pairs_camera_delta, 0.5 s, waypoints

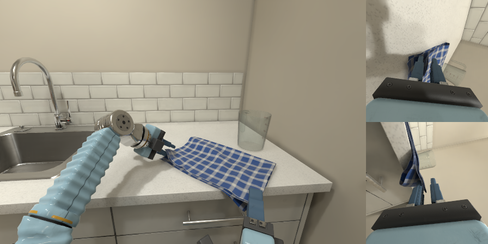R 168 180 369, 35 -53 77, -10 -84 -53, 21. L -51 99 564, 55 40 73, 41 -90 17, 21. Camera 1202, 0 -96 -29

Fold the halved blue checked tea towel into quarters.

R: position x=-5 y=+10 z=-12 rotation rx=+0.4 ry=-1.9 rz=-0.6 | L: position x=-15 y=-1 z=-19 rotation rx=-0.7 ry=-0.2 rz=+0.5
